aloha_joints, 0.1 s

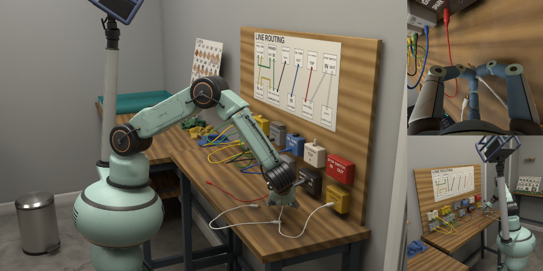R joints 50 48 87 56 70 40, 450 -290 31, 43 60 -67, -39 -55 -74, 7, tips 0 -8 128, 13 3 132, -13 4 132. Torso joints 280. Base. Camera -290 -1508 714, 33 90 -29, 94 -35 -2
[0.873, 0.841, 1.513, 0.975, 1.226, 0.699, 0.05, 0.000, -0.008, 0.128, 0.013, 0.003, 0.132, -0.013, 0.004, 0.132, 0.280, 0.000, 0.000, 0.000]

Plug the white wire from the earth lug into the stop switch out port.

[0.852, 0.842, 1.518, 0.933, 1.162, 0.721, 0.00, 0.000, -0.009, 0.129, -0.001, 0.001, 0.123, 0.000, 0.002, 0.123, 0.280, 0.000, 0.000, 0.000]
